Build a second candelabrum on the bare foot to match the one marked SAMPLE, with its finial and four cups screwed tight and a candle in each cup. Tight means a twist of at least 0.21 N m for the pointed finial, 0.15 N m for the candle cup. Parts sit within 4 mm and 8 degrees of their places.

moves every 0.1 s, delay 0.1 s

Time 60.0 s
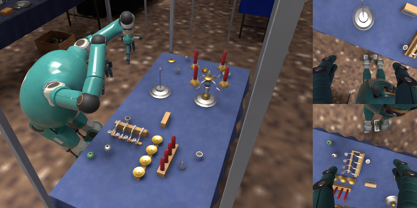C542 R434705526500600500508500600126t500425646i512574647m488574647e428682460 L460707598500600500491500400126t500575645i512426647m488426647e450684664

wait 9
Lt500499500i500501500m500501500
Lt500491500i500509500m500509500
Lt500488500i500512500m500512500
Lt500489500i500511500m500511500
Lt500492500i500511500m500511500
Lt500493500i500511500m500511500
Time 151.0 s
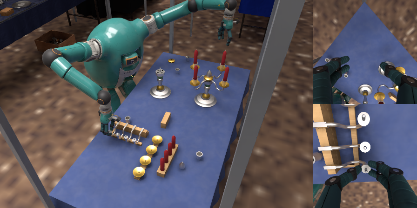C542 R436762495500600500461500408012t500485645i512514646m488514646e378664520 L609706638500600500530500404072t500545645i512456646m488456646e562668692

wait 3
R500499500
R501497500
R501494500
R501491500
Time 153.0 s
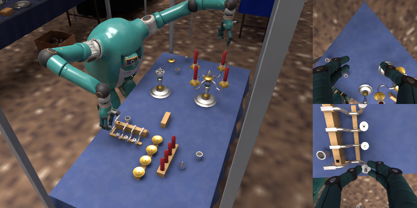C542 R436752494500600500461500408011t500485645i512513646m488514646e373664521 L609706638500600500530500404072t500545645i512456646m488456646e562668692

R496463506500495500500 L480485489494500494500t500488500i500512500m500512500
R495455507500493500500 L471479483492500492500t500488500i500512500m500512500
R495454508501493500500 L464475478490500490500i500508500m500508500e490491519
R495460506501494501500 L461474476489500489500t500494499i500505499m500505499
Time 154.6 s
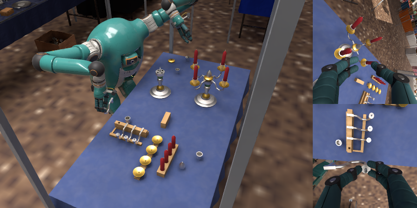C542 R433724499499600500474499403011t500485645i512513646m488513646e362671523 L545681596555566448508434425029t500523645i512477646m488477646e558654686

R500500500 L461487476490500489500e486475447
L465489477491500490500e482476451
L474492483493500493500
L485495490496500496500
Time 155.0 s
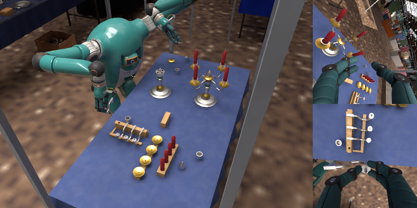C542 R433724499499600500474499403011t500485645i512513646m488513646e363670523 L528675585564547440496423436030t500524645i512477647m488477646e553644663

L494498496
hold
hold
B499500501
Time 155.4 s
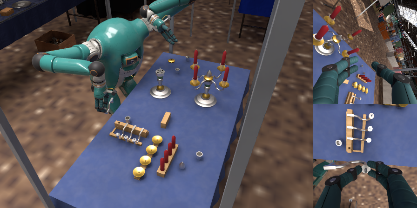C542 R433724499499600500474499403011t500485645i512513646m488513646e363670523 L524673583566542438493421439030t500524645i512477647m488477646e550642657

B493500506
B481500516
L498499502499500500500 B467500528
B455500538
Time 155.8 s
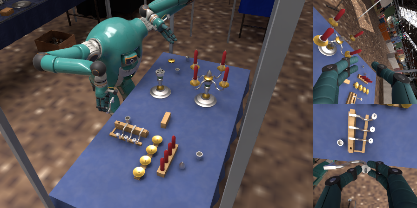C542 R434725502499600500477500403011t500485645i512513646m488513646e363670524 L523674588568543440496421438030t500524645i512477647m488477646e547642662

B446500546
B441500550
B439500552
B439500552
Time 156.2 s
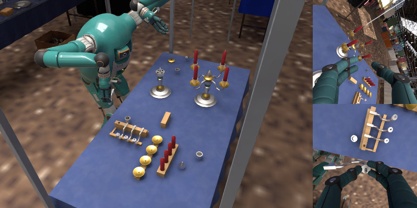C542 R436724520499600500491500400011t500485645i512513646m488513646e362670531 L511673618575542450504421439030t500524645i512477647m488477646e527642691

B443499549
B451499543
R501501498 B461500534
B473500523
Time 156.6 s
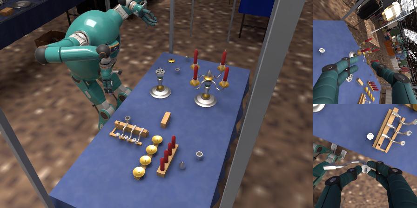C542 R435724538499600499505499400011t500485645i512513646m488513646e361670538 L495673645582542461512421440030t500524645i512477647m488477646e500642721

B487500512
B497502508
B501505517
B502508534
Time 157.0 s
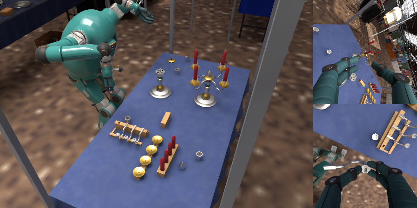C542 R436724542500600500509500400011t500485645i512513646m488513646e361670540 L492673652583542465515421441030t500524645i512477647m488477646e491642730

B501512550
L500499502 B500515560
B499516565
B500516565
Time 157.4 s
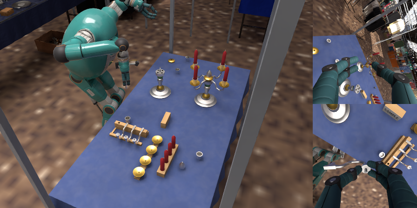C542 R459724556499600499525500403011t500485645i512513646m488513646e382670542 L497673674588542478524421444030t500524645i512477647m488477646e485642748

B500515559
B500512549
B500508536
B500504519
